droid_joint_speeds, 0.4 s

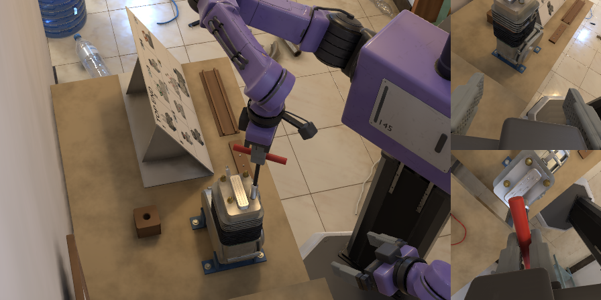R joints 120 59 85 122 71 124 -94, 390 -197 449, 0 0 -100, -91 -41 0, 13. L joints 106 65 70 124 -28 -52 -48, 395 63 365, -10 -80 -59, -99 13 0, 94. Torso joints 830. Base. Camera 1100 268 1592, -47 -37 -80, -66 75 5

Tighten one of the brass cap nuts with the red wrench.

[-0.15, 0.01, 0.15, -0.01, -0.11, 0.11, 1.85, 0.89, 0.00, 0.00, 0.00, 0.00, 0.00, 0.00, 0.00, 0.00, 0.000, 0.000, 0.000, 0.000]
